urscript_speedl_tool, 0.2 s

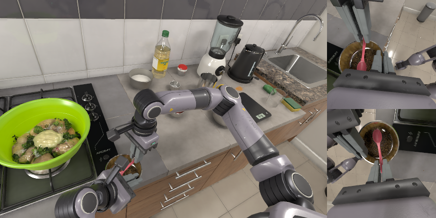R 0 513 313, -7 99 -11, -69 4 72, 11. L 5 537 246, 52 63 58, 69 9 -72, 8. Camera 624, 12 68 72, 99 -17 0

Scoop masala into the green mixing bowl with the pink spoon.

speedl(in_tool([0.000, 0.000, 0.000, 0.00, 0.00, 0.00]), a=5) # right
rq_move(255) # right
speedl(in_tool([0.000, 0.000, 0.000, 0.00, 0.00, 0.00]), a=5) # left
rq_move(255) # left
